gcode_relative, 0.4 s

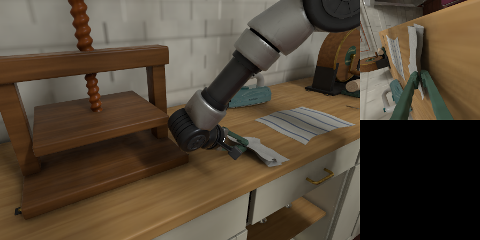R 284 -466 25, -85 -20 -50, 48 11 -87, 2. Camera 740 -28 372, -45 -80 -39, -87 50 -2

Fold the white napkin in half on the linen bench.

G91 G1 X30.1 Y3.8 Z-0.5 A-0.1 B-0.5 C5.0 S4.7
